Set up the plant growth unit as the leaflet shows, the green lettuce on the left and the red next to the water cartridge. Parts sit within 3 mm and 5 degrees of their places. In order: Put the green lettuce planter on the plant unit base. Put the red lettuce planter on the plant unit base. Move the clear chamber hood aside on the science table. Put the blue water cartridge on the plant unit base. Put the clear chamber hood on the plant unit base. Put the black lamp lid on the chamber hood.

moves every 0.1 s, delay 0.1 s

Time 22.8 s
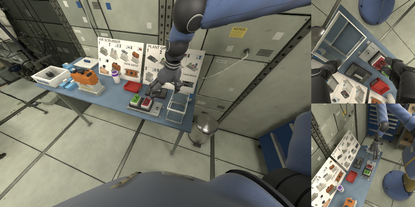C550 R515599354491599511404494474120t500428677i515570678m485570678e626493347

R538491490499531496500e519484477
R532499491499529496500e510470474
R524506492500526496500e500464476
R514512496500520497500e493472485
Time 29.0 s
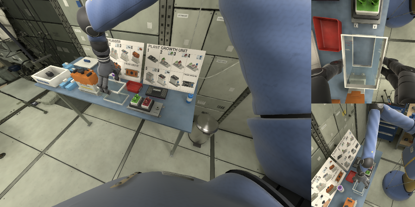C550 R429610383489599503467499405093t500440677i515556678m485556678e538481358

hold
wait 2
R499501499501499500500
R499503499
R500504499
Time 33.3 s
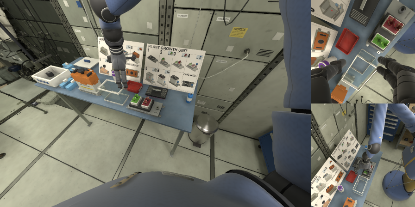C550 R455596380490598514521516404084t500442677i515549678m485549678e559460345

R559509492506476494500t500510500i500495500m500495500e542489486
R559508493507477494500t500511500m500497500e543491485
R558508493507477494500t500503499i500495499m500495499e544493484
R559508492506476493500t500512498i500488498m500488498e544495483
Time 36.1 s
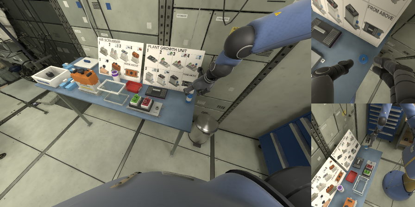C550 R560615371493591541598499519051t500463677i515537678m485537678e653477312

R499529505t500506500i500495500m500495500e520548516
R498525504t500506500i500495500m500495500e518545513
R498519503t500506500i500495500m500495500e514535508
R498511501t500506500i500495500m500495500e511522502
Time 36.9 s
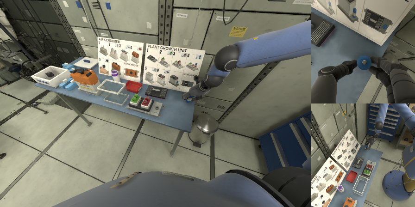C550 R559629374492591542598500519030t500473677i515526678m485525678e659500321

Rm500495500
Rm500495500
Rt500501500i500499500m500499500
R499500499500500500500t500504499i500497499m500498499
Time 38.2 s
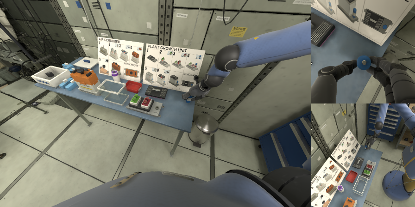C550 R559629374492591542598500519025t500474676i515524678m485519678e660501321

R495489502487503500500t500503499e499504504
R490488505479504499500i500497499e489506516
R484490507474506498500e475500528
R481494508471507497500t500504499m500498500e462494536
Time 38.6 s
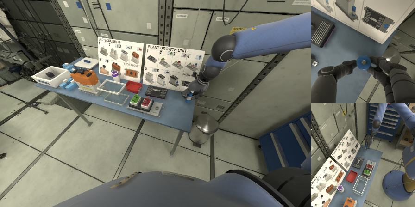C550 R557626374494597524599502515026t500474677i515524678m485519678e657502325

R481499508469507497500e455495540
R484505507471507497500e456502539
R488511505475506497500e460509536
R493513503484504498500e473510525
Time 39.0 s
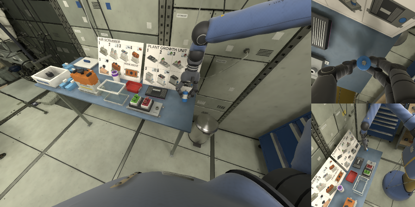C550 R551625376498598481600502503026t500474677i515525678m485520678e639501341

R497511502494503499500
R499508501507501499500
R500506500519500499500
R500507500527500499500t500503499
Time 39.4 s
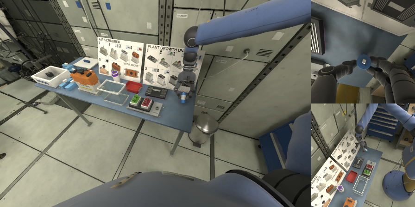C550 R549630378499596471600500498026t500474677i515524678m485520678e633504347

R499509501531500499500e523499481
R498509501533500499500e519500485
R498509500533500500500i500497499m500496499e514506491
R498507498531500500500m500496499e508508498
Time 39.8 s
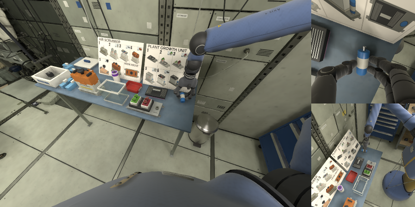C550 R549633380501599513600499498026t500473676i515524678m485521679e641503341

R499507497529500500500i500499500m500496499e499511505
R499506498523500500500
R499504499517500500500
R499503499510500500500
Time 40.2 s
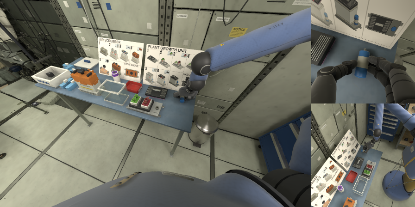C550 R549634381501586551600500498027t500473676i515523677m485522679e641506343

hold
hold
R499501499
Rt500510498i500494499m500489497
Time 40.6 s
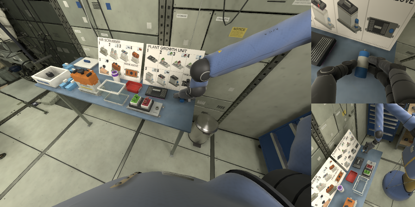C550 R549634381501581558600500498027t500473676i515523677m485522679e639507345

Rt500520494i500487496m500482494
R498500499500501500500t500529488i500480492m500474489
R497495498498503505500m500474489
R494489497494505510500t500528488m500473489
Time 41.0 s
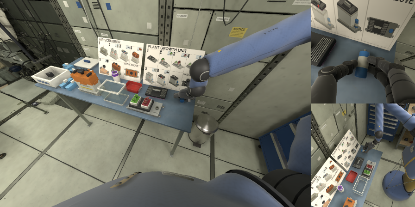C550 R549634380501582557600501497024t500475676i515520677m485522679e638507345

R487485493489507516500
R480485489486509521500e538506466
R476486487483511523500e536510468
R473487486482512523500
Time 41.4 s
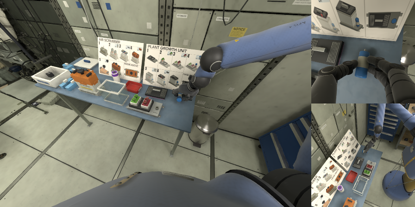C550 R542629377485589543595524482024t500475676i515520677m485522679e651508334

R473488486481512523500
R473489486479511522500
R473489485478511522500
R473489485478511521500e519521484
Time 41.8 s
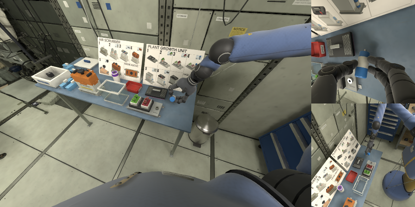C550 R530624370462590520578543455024t500475676i515520677m485522679e661514326

R474489485476511519500e516520488
R473489486475511518500e513523492
R473491486475510518500e510524494
R474491486474509517500e509526496
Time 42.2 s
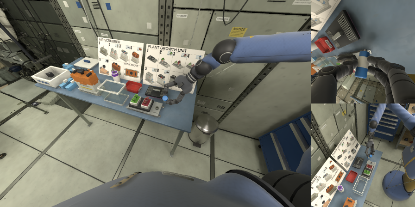C550 R518619363440580498555540427024t500475676i515520677m485522679e666522323

R475492486475509515500e508529498
R478496488477508514500e507529498
R485502491481506511500
R492507495487504508500
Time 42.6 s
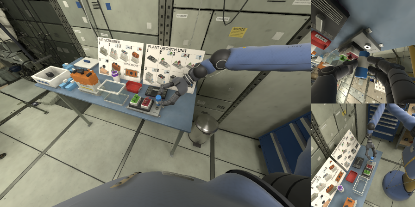C550 R508616357424562481539520410024t500475676i515520677m485522679e668533324

R496505498493502505500
hold
hold
R499501498
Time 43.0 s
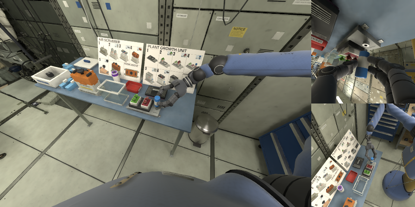C550 R506617357420556478535513407024t500475676i515520677m485522679e669539323

hold
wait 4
R499501499
R499503500500500499500
R499505500500500498500i500482493m500472488
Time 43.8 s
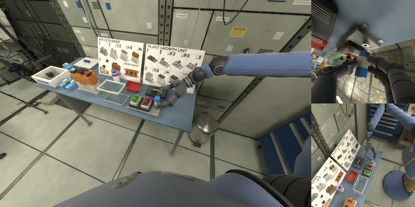C550 R506617356420555478535514407024t500475676i515520677m485522679e669539323

R499506500
R499505500500500499500
R499505500
R499506500
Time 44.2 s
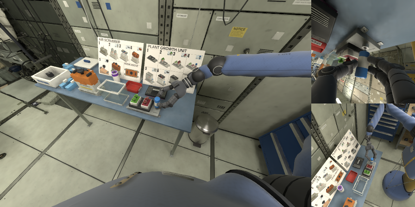C550 R506620357421557477536513407024t500475676i515520677m485522679e668539325

R499506499
R499505499
R499505499
R499505499
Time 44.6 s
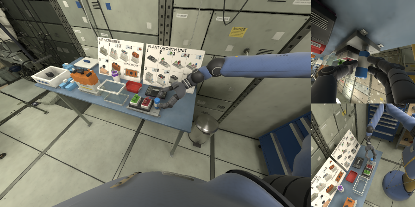C550 R506622357421557477536513407023t500475676i515520677m485522679e668540325

hold
hold
hold
R499504499
R499508499
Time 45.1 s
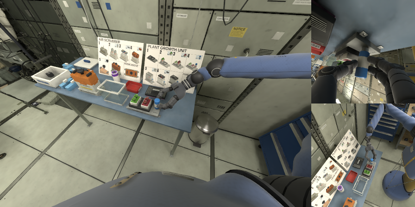C550 R506623357421557477536513407023t500475676i515520677m485522679e668541325

R499510499
R499511499t500529487m500475490
R499511498
R499510498
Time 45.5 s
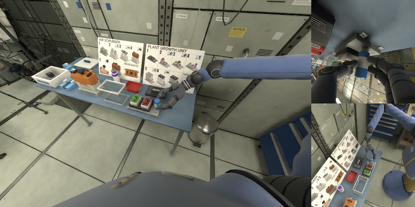C550 R506624358421556477536513408023t500475676i515520677m485522678e668542326

R499506498
R498501498e501496499
R498500498e501495499
R499499498
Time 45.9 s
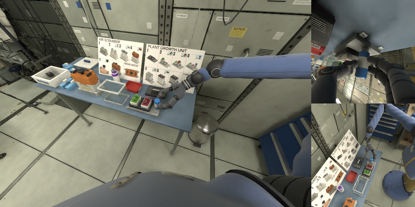C550 R506623357421557477536513407023t500475676i515520677m485522679e668541326

R499499498
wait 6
Rt500518493i500487495m500486495
Rt500497503i500513504m500509503
Rt500452503i500556503m500545503
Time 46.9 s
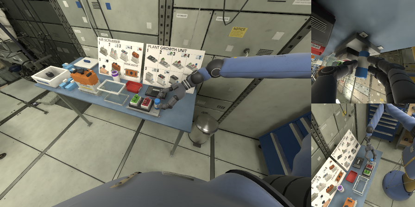C550 R507624357421557477536512407024t500475676i515520677m485523679e667540326

Rt500418488i500584492m500586487
Rt500424483i500580480m500574485
Rt500455482m500545484
Rt500478486i500522487m500522487
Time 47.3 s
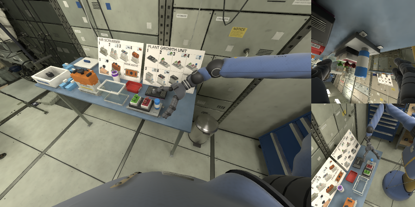C550 R506623357421557477536513407152t500396668i515604670m485601671e668540326

Ri500509494m500514491
hold
Ri500502498
Rt500499499
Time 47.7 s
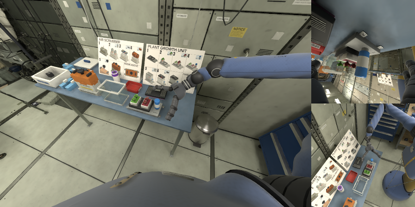C550 R506623357421557477536513407152t500381657i515618661m485618661e668540325

R501494500501499499500t500510509i500491505m500491505
R506482502503498497500t500513511i500487509m500487508
R504469507505495495500t500514511i500487509
R496459512506491492500t500507505i500493505m500491506e483460513
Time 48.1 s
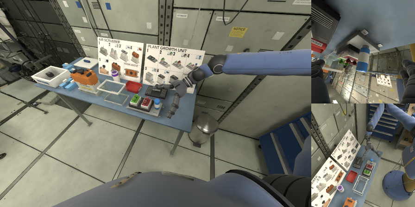C550 R508618358423560477538514409152t500391666i515609666m485609666e668538324

R480462517507488490500t500506504i500493505m500493505e468461530
R462473518507487490500t500504503i500494504m500494504e454484546
R452483518507487491500t500505502i500495502m500495502e444505554
R450490517506489492500t500501501i500498502m500497502e441506551
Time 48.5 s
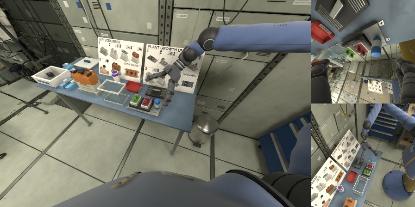C550 R498604366436572472555517419152t500398671i515600672m485601672e655526337

R451493514505490493500t500505503i500495503m500495503
R451493513505490493500t500513506i500489505m500489505
R451493514505489493500t500499500i500500499m500501500
R451494514504489493500i500504498m500504498
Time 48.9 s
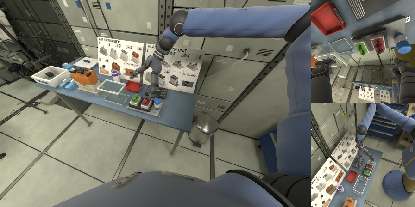C550 R477600372450580468570516430152t500407675i515593676m485593676e627522357

R452494514503490493500e429471522
R452494515504490494500e427469516
R453494514504489494500
R455495513503490494500
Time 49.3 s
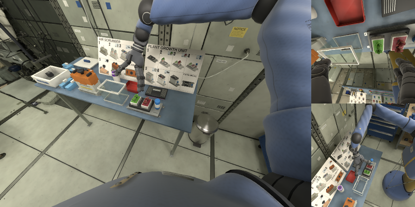C550 R457598379464586464582511444152t500399672i515599673m485599673e595509367

R455495513502490494500
R458499512502490494500
R460502510502490495500
R466507507502491496500
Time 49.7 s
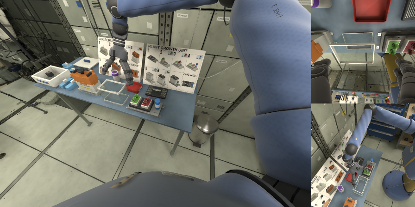C550 R439596385478589461591504459152t500399672i515599673m485599673e562499368

R477514502502493496500
R488517499501495497500
hold
R499502499
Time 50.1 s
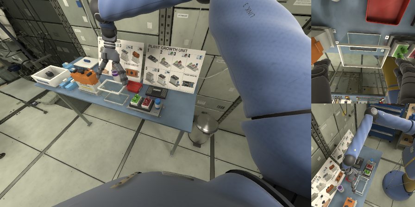C550 R431601386486591460595500468152t500399672i515599673m485599673e540497366

hold
hold
hold
hold
hold
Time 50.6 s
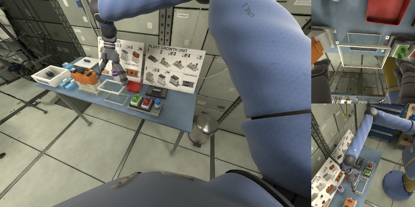C550 R430601386486591460595500468152t500399672i515599673m485599673e539497366

R499512495t500510505i500495503m500495503
R497524492
R497527493i500495503m500495503
R497523495t500502501i500495503m500495503
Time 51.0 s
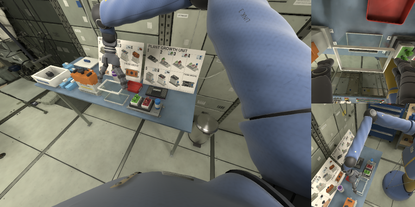C550 R430608385486591460595500468152t500408676i515595676m485595675e540500367

R498514496i500495502m500495502
Ri500498501m500495502
Rt500497499i500499501m500496501
Rm500494500
